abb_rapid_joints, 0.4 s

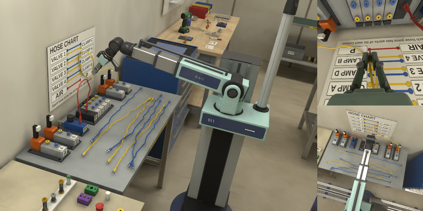R joints 88 98 101 112 -3 -65 4, 73 -792 253, -2 -55 -83, 100 -3 0, 11. Torso joints 706. Base. Camera 1712 33 1020, -86 -22 -46, -30 94 12
MoveAbsJ [87.7,98.3,101.1,112.2,-2.6,-64.7,4.4], vmax, fine, tool0;
g_MoveTo 11.1;
Set_torso [705.7];
Set_base [0.0,0.0,0.0];

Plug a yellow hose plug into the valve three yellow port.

MoveAbsJ [88.6,87.5,92.3,103.0,-1.2,-51.3,1.9], vmax, fine, tool0;
g_MoveTo 0.2;
Set_base [-0.2,0.0,0.0];
